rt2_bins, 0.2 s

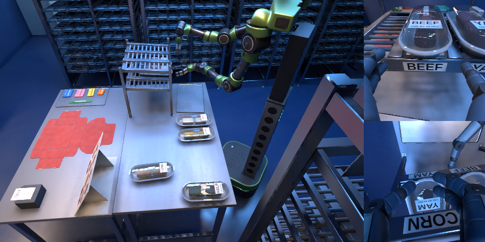R 785 -40 391, 5 15 -99, -60 80 10, 25, tips 0 -22 145, 12 21 146, -12 20 146. L 705 87 299, 77 61 -21, 60 -79 -9, 116, tips 0 67 146, 12 -66 147, -12 -66 147. Base. Camera -212 1449 1289, 39 -61 -69, -84 -54 0

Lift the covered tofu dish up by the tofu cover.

0 126 129 126 128 128 127 200 128 127 128 128 130 128 128 130 128 125 130 128 128 129 127 21 128 128 128 128 128 128 128 128 128 128 128 128
